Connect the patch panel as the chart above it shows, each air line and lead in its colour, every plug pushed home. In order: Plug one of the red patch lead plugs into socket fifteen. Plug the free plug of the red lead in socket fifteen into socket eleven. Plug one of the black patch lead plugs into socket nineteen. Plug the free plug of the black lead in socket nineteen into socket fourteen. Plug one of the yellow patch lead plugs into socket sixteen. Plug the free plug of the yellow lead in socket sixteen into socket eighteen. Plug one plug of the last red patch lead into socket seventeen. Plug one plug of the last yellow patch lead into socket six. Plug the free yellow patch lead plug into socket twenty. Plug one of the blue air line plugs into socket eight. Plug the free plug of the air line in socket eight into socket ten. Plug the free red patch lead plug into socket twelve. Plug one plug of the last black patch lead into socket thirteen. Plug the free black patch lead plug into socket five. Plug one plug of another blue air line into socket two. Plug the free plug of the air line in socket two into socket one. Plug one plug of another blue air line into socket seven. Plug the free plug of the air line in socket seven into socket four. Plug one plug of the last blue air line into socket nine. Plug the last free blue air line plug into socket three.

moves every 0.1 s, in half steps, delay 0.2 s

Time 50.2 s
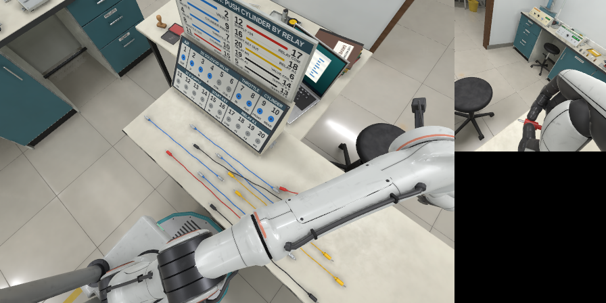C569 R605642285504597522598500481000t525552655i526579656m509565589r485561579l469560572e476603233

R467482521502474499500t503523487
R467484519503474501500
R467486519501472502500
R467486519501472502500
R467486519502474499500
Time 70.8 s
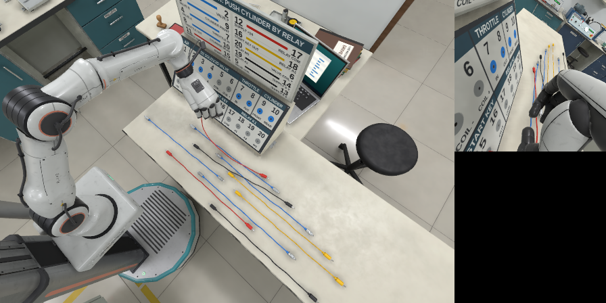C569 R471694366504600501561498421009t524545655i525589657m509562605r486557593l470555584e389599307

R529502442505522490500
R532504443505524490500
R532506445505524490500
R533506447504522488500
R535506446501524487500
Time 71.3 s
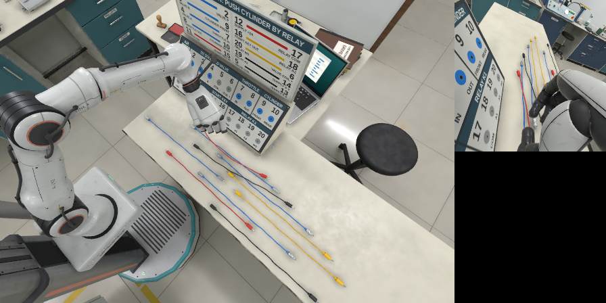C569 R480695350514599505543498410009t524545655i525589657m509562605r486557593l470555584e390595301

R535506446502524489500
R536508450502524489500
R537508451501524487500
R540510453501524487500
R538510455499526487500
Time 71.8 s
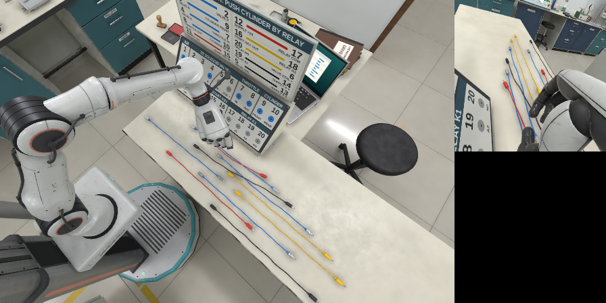C569 R490697336526596504521498402009t524545655i525589657m509562605r486557593l470555584e394596298

R538512455499526487500
R540512459499524487500
R540514459499524487500
R539514463499524487500
R542516465498524488500
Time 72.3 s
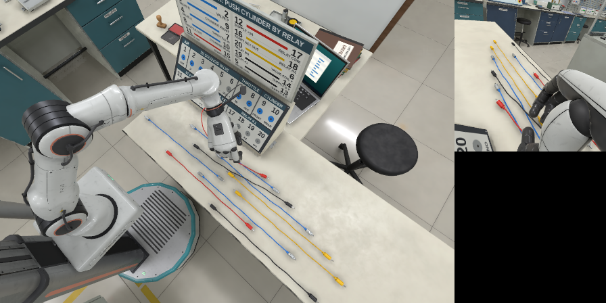C569 R502700323538593497497498400009t524545655i525589657m509562605r486557593l470555584e402600298

R542518465498524488500
R544520464499524487500
R544522464499524487500
R544526464499524487500
R541532467498522488500
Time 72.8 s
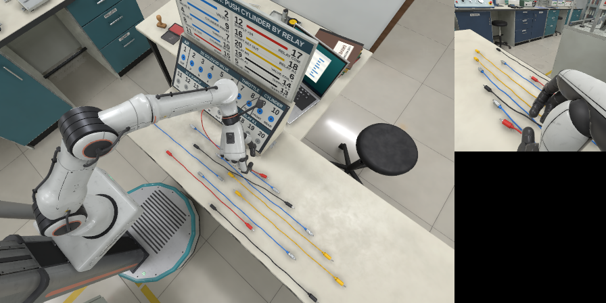C569 R516706312546587485471498404009t524545655i525589657m509562605r486557593l470555584e415613301

R537540473498518490500
R531548480500514494500
R523554487500508496500
R515550494501504497500
R508536499
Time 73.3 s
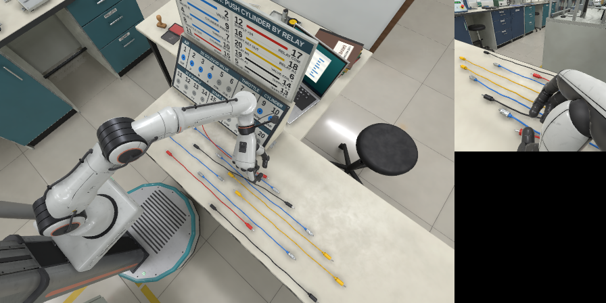C569 R526717304549584475454500411009t524545655i525589657m509562605r486557593l470555584e426628302

R502520499
hold
R497500499500500500500
hold
hold
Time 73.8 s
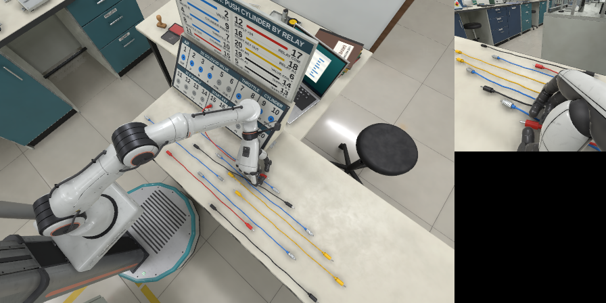C569 R528724303549583474453500412009t524545655i525589657m509562605r486557593l470555584e427632303

Rt500501499i500498499
R500498500500498500500t501507497i501493497m500500497r500500498l501501498
R500500500t500502499i500498499m499500500r500499500l501500500
R498502501499496498500t501507498i501494498m500500498r500500498l500500498
R498504501499496498500t500498502i500502502m500500502r500500501l500500501
R498502501500496500500t500500501i500498500m500501500r500501500l500501500
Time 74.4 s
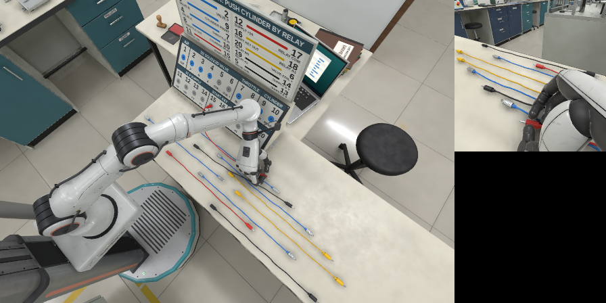C569 R529725304549583474454500411003t525549653i525585655m509562604r486557593l470556584e427632303

R498504501500496500500t499496502i499503502m500500502r500500502l500500502
R499506503500496500500i499503503
R497498499500500500500i499504503
Ri499504503
Ri499503502
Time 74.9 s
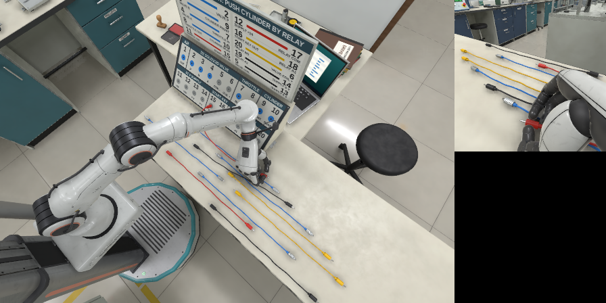C569 R529725304551583476457500410004t524547655i526585655m509561605r486557594l470556585e427631303

Ri500500499
Ri500498499
hold
hold
R500498500
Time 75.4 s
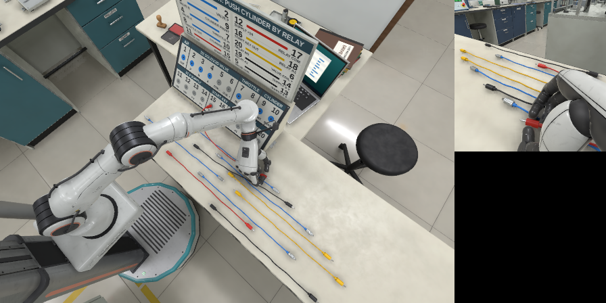C569 R529725304550583476456500410006t524547655i525587657m509561606r486557594l469556585e427631303

hold
hold
R497498499501500504500
R498500501502500506500
R498500501504500505500
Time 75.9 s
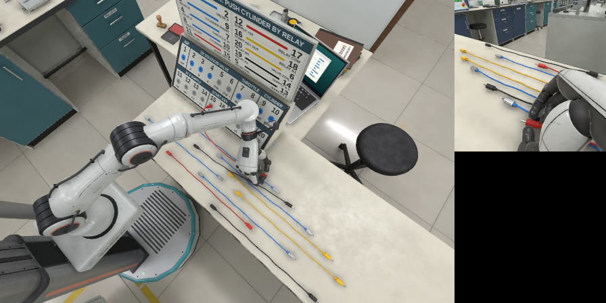C569 R529725304550583476456500410006t524547655i525586657m509561605r486557594l469556585e427631303

R498502501505500507500
R500500500503500507500
R501500502503500507500
R499500503504500505500
R499498503503502503500
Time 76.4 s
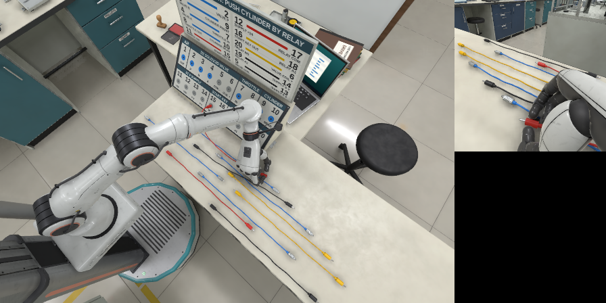C569 R528726304545587478456500410006t524547655i525586657m509561605r486557594l469556585e428633302

R499500503
R501502502501500502500
hold
hold
hold
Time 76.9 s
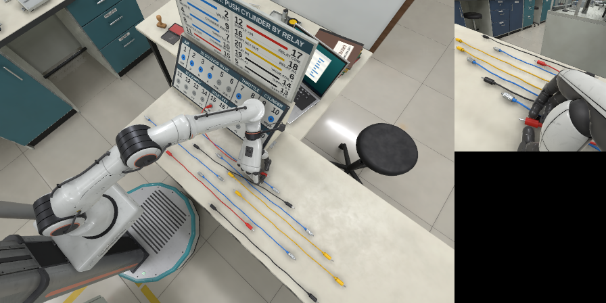C569 R529726305542588479455500410006t524547655i525586657m509561605r486557594l469556585e429635302

hold
hold
R498498501
R496498501
hold
hold
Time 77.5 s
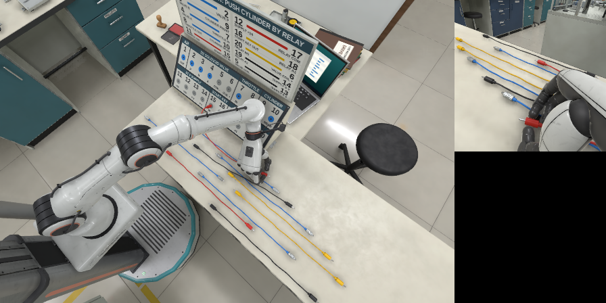C569 R529727306542588480456500410006t524547655i525586657m509561605r486557594l469556585e429635302

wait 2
R499500498
hold
R497502499
hold
R497500499
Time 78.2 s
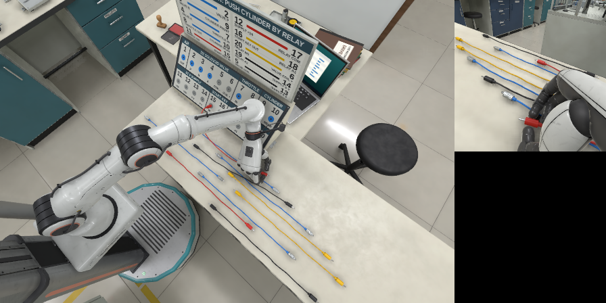C569 R529727306542588479456500410006t524547655i525586657m509561605r486557594l469556585e429635302

R499500498
R499502498
hold
R498502501
hold
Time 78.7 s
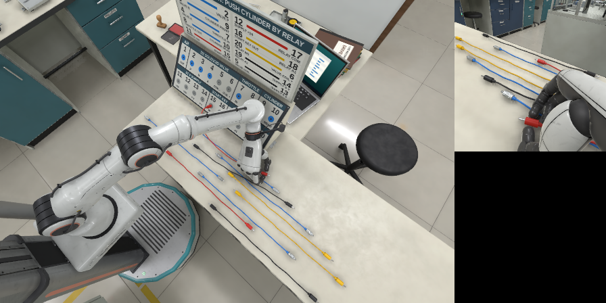C569 R529727305542588479456500410006t524547655i525586657m509561605r486557594l469556585e429635302

hold
hold
hold
Rt500502500i500497500
Rt500504500i501495500
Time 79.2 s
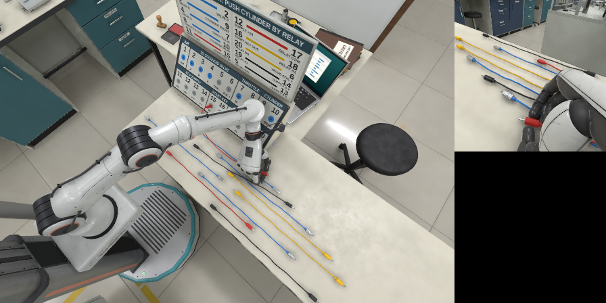C569 R529728306542588480456500410005t524547654i525586657m509561605r486557594l469556585e429636302

R497500499
Rt500503500i501495500
Rt500498500i500499500
Rt500501499i500497499m500500499r500500499l501500499
Rt500504498i500495497m500500496r500500496l501500496
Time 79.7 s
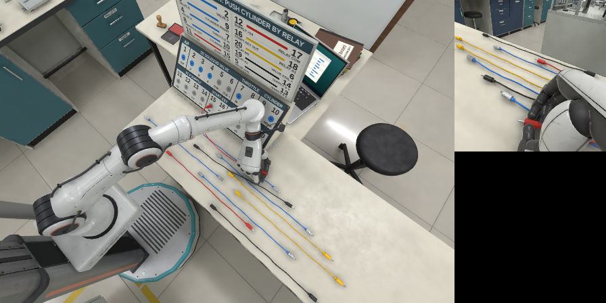C569 R529728306542588480456500410000t525550655i526581657m509561605r486557594l469556585e429635302

Rt500506498i501494497m500499495
Rt500506498m500500495r500500496l501501496
Rt500504499i501497499m500500495r500500496l501501496
Rt500502500i500498500m500500495r500500496
R499500498i500498499m500500496r500501496l500500497
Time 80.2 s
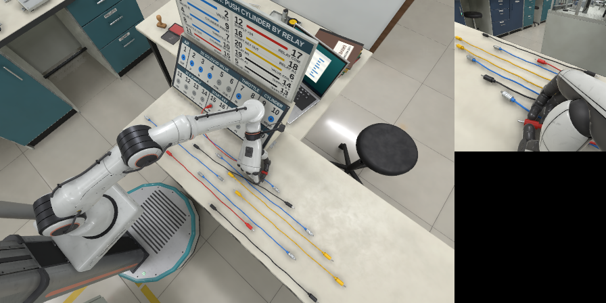C569 R529728306542589480456500410000t525551654i526580656m509561600r486557589l470556580e429635302

Rt500503499i500496499m500501497r500501497l500501497
R497498499t500504498i501496498m500501497r499501497
R497496499t500508497i501493497m500501498r499502498l500501498
R499492498t501510496i502490495m500501498r499502498l500501498
R499486498t501507498i501493497m500501497r500502497l500501498
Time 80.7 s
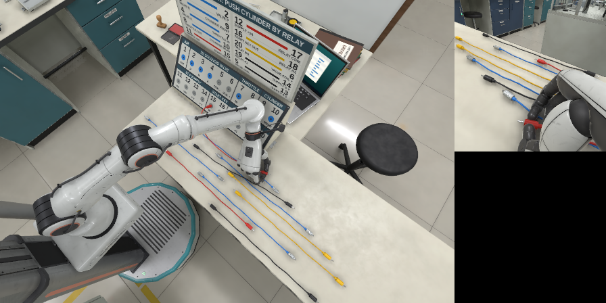C569 R528728306542589480456500410000t525551654i526580657m509562593r486558584l470558575e429635302

R499482498m500501497l500501498
R497480499r500502498
R498480501
R498484501
hold
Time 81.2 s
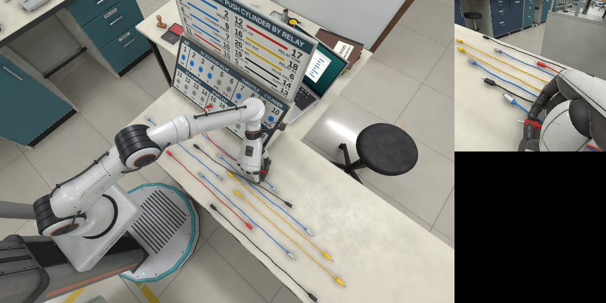C569 R529724305542588480456500410000t524551655i526580657m509564590r486560581l469559573e428634302

hold
R497496499
R490482497499498498500
R484466498499494498500
R478450498499490498500t501507496m500500499r500500499
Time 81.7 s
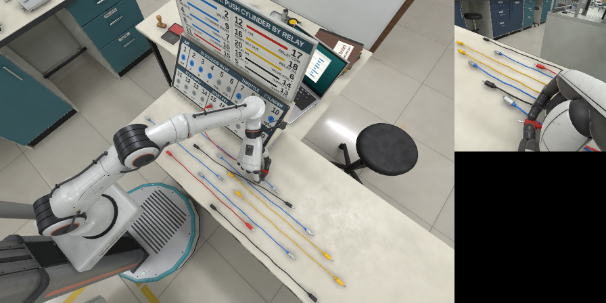C569 R528722306542588479456500410000t524551655i526580657m509564590r486561580l469559573e428633302

R471444498499488498500t501509496i502491496
R465442503497488499500t501510495i502490494
R460446507498486501500t501512495i502489494
R457452512500484504500t501513494i502487493
R454454515500482506500t502515493i503486493
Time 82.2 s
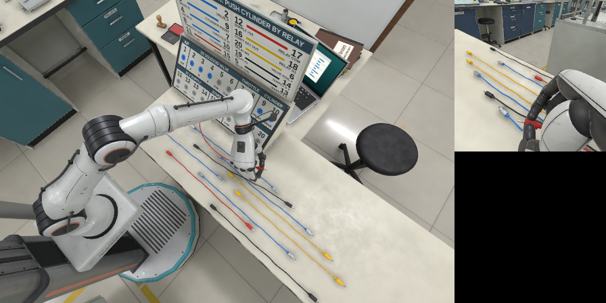C569 R521709306546587484466500406000t525552654i526579656m509564589r486561580l469559572e419617299

R453458518498482507500
R451458519499482509500
R450460521499480509500
R451462523499480509500
R449464524499480509500
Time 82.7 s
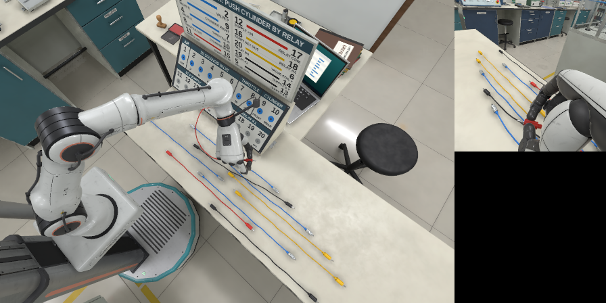C569 R509697312543590492484499401000t525552655i527579657m509564589r486561580l469559572e406602296

R449466524501480508500
R448468522502480510500
R449468524500480511500
R448468526499482509500
R446472527499482509500
